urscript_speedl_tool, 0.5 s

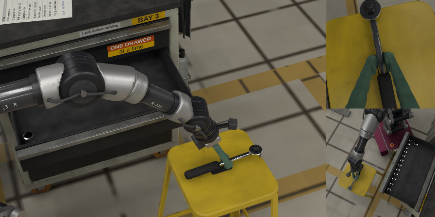R 156 1285 1003, 37 92 13, 35 0 -94, 13. Camera 1974, -2 73 69, 100 2 0

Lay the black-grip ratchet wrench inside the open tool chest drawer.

speedl(in_tool([0.010, 0.000, -0.024, 0.00, -0.02, 0.00]), a=5)
rq_move(254)
